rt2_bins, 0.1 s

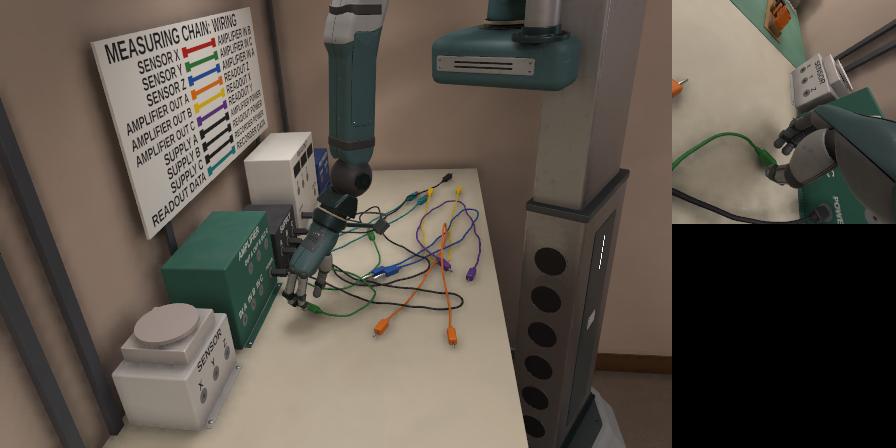R 201 510 35, 21 -1 -98, 1 100 0, 25, tips 15 27 125, 24 67 126, 7 67 125. Base. Camera -395 1036 567, 62 -65 -44, -75 -66 -9

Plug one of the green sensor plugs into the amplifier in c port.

0 128 128 123 128 128 128 188 128 128 128 128 128 128 128 128 128 128 128 128
